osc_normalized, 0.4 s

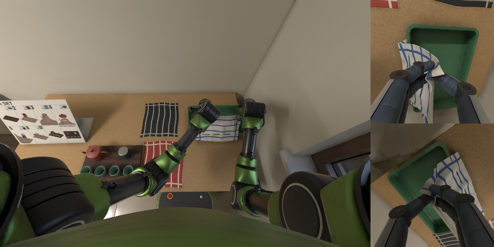R 547 -303 938, 16 1 -99, -91 38 -14, 0, tips 0 -3 146, 12 3 147, -12 4 147. L 539 -88 939, 16 1 -99, 99 -1 16, 0, tips 0 3 145, 12 -4 147, -12 -4 147. Base. Camera 99 0 1655, 48 1 -88, 2 -100 0

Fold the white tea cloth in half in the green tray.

[0.289, 0.008, -0.178, -0.009, 0.034, 0.002, 1.00, 0.000, 0.000, 0.000, 0.000, 0.000, 0.000, 0.000, 0.000, 0.000, 0.288, 0.009, -0.181, 0.007, 0.030, 0.001, 1.00, 0.000, 0.000, 0.000, 0.000, 0.000, 0.000, 0.000, 0.000, 0.000, 0.000, 0.000, 0.000]
